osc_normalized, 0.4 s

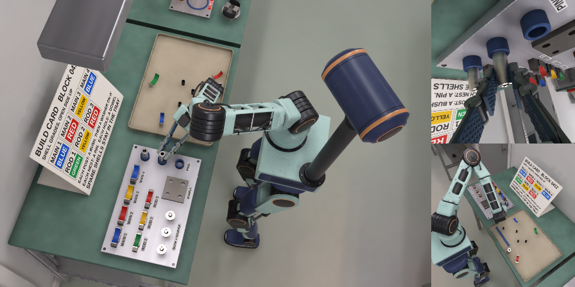R 426 126 80, 40 67 -63, -86 51 -1, 21. Base. Camera 256 789 1641, 0 -43 -90, -97 -21 10

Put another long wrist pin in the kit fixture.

[-0.007, 0.005, -0.061, 0.000, 0.000, 0.000, 1.00, 0.000, 0.000, 0.000]
